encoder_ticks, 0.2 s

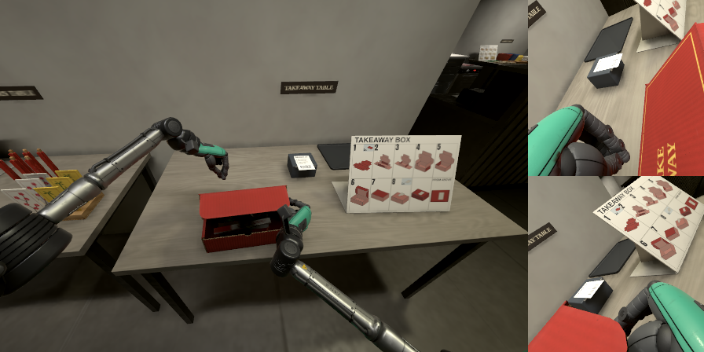R joints 12 22 -44 108 -51 -73 156, 531 -121 915, 91 26 -31, 28 -96 0, 0, tips 14 34 124, 23 46 124, 6 46 122, -10 43 56, -22 42 51. L joints 70 27 -57 62 84 -66 -28, 621 94 963, -8 -8 -99, -58 81 -2, 0, tips 15 -52 121, 23 -51 125, 5 -46 122, -10 -41 58, -21 -41 53. Torso joints 298. Base. Head -5 35. Camera 119 -7 1364, 77 -7 -63, -9 -100 1
2184,2293,1544,3275,1467,1220,3822,0,14,34,124,23,46,124,6,46,122,-10,43,56,-22,42,51,2846,2353,1396,2758,3007,1293,1728,0,15,-52,121,23,-51,125,5,-46,122,-10,-41,58,-21,-41,53,298,0,0,2048,1992,2447

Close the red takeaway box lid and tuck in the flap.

2183,2297,1545,3275,1471,1222,3820,0,18,70,107,18,30,116,4,35,115,-11,43,56,-21,41,51,2858,2306,1390,2711,3017,1272,1624,0,19,-78,105,19,-35,117,5,-35,115,-11,-42,57,-21,-42,52,298,0,0,2048,1992,2447
